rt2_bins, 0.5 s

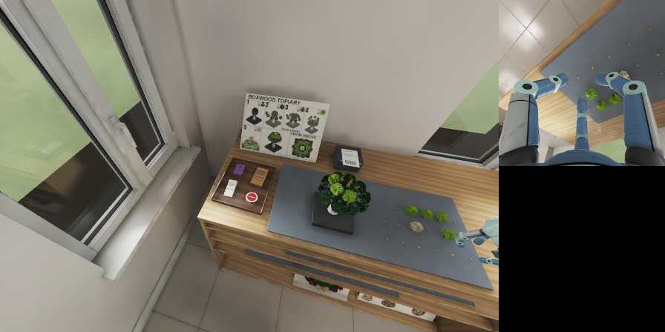R 446 -388 934, 2 -2 -100, 92 38 1, 48, tips 0 -32 146, 28 16 147, -28 16 146. Base. Head 15 48. Camera 44 230 1570, 65 17 -74, 26 -97 0

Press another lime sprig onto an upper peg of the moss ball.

0 129 96 80 132 133 121 166 128 128 128 129 128 128 128 128 128 128 128 128 128 128
